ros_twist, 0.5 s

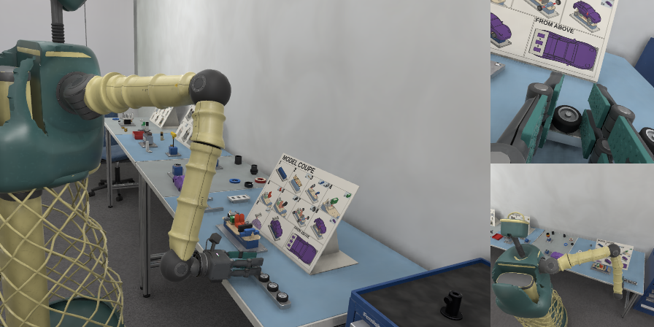R 271 -907 892, 95 -27 -16, -28 -96 0, 30. Base. Camera -467 -1650 1472, 65 71 -26, 74 -67 6

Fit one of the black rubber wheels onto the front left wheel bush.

twist: {linear: {x: 0.000, y: -0.001, z: 0.022}, angular: {x: 0.00, y: 0.00, z: 0.00}}
gripper: {position: 0.020}
cmd_vel: {linear: {x: 0.000, y: 0.000}, angular: {z: 0.000}}
